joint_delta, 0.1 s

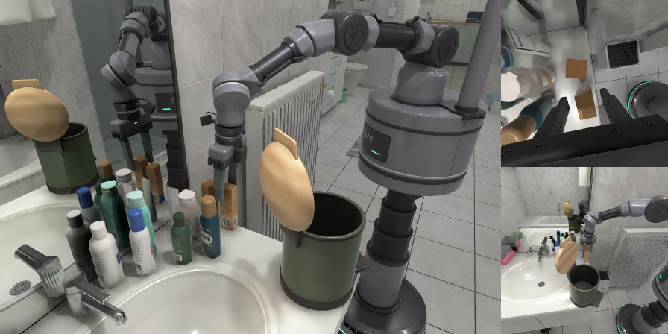R joints -13 75 42 -25 71 37, 673 126 123, 7 -6 -100, -66 -75 0, 57. Torso joints 321. Camera 794 865 586, -22 -86 -47, -97 25 0

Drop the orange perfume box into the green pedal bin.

R500499503501496502500
